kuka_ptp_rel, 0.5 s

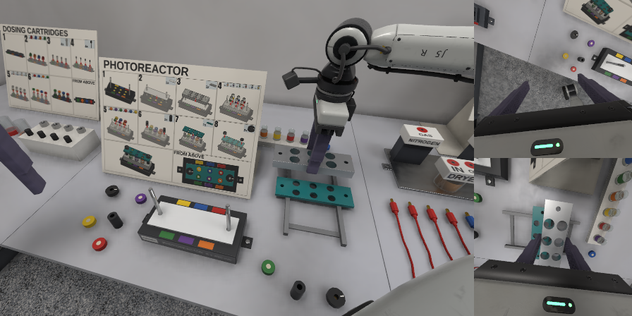R joints 122 68 -121 107 -80 86 -17, 423 -365 88, 1 -1 -100, 80 -60 1, 59. L joints 109 41 -92 87 -76 101 -141, 495 225 186, 0 0 -100, -15 -99 0, 128. Torso joints 255. Base. Head -25 43. Camera 146 -35 450, 67 -31 -68, -42 -91 0

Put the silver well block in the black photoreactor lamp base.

R: PTP_REL {A1 6.00, A2 -10.22, A3 6.50, A4 11.32, A5 10.86, A6 2.34, A7 21.19}
R: GRIP(48.6)
L: PTP_REL {A1 -0.01, A2 0.00, A3 0.00, A4 -0.05, A5 0.00, A6 0.00, A7 -0.05}
